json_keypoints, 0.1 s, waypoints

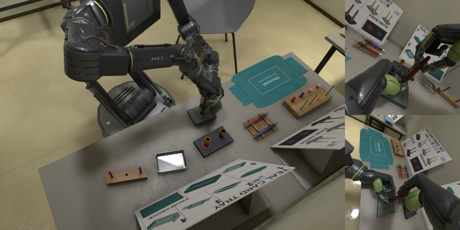R 483 -81 885, -1 0 -100, 88 48 -1, 5, tips 15 36 124, 23 56 126, 6 56 125, -10 43 56, -22 42 51. L 483 -75 808, 1 -95 -31, -100 0 -1, 0, tips 16 -37 124, 16 -57 125, 6 -45 63, -10 -43 56, -22 -42 51. Base. Camera 713 -634 1640, -31 45 -84, 80 60 3
{"right": {"points": [483.9, -81.2, 1004.6, 472.4, -86.9, 884.6, 493.9, -75.2, 884.5], "thumb": [15.2, 36.1, 123.8], "index": [23.5, 55.6, 125.9], "middle": [5.8, 55.7, 124.8], "ring": [-9.7, 42.6, 55.6], "little": [-21.7, 41.8, 51.1]}, "left": {"points": [482.2, 38.9, 845.4, 472.9, -75.1, 807.8, 492.9, -75.0, 807.9], "thumb": [15.8, -37.0, 124.1], "index": [16.3, -57.3, 124.8], "middle": [6.0, -44.6, 62.8], "ring": [-10.3, -42.8, 55.9], "little": [-22.0, -41.8, 51.0]}, "base": [0.0, 0.0, 0.000]}

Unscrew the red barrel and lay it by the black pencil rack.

{"right": {"points": [484.3, -82.2, 1005.8, 479.4, -91.4, 885.9, 488.0, -73.3, 885.8], "thumb": [15.2, 46.1, 120.8], "index": [22.0, 48.6, 123.5], "middle": [5.7, 51.0, 122.7], "ring": [-10.7, 42.3, 55.7], "little": [-21.1, 41.0, 51.4]}, "left": {"points": [482.6, 37.8, 845.1, 473.0, -76.2, 807.5, 493.5, -76.1, 807.6], "thumb": [17.2, -49.1, 120.1], "index": [17.9, -46.8, 121.1], "middle": [6.0, -44.6, 63.2], "ring": [-10.6, -42.3, 56.3], "little": [-21.3, -41.4, 51.1]}, "base": [-0.3, 0.3, 0.001]}
